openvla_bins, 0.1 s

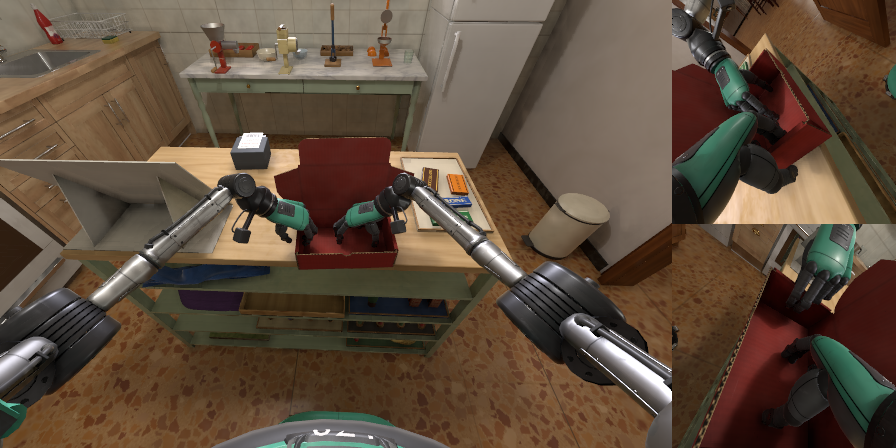R 58 48 717, 0 68 73, -98 -14 12, 80, tips 16 -1 124, 23 95 126, 6 93 124, -10 41 65, -21 39 59. L -103 41 681, -4 54 84, -100 2 -5, 26, tips 15 -26 124, 24 -67 125, 7 -67 125, -10 -40 66, -21 -39 60. Base. Head 2 45. Camera 1395, 0 -68 -73

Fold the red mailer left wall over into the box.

128 128 128 128 128 128 205 128 128 128 128 128 128 128 128 128 128 128 128 128 128 128 128 129 127 117 135 120 69 128 128 128 128 128 128 128 128 128 128 128 128 128 128 128 128 128 128 128 128
